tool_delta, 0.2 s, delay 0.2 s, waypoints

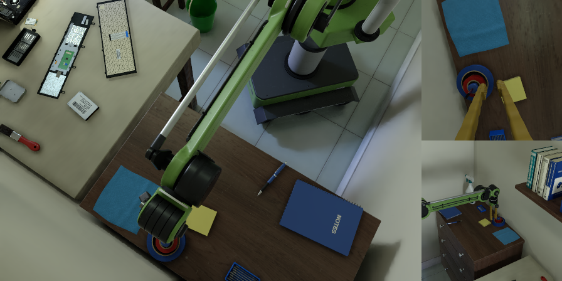R -114 902 11, -3 100 -4, 52 5 85, 24. Camera 1826, -2 96 27, 100 2 0

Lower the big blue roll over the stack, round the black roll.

R500513476497500500513
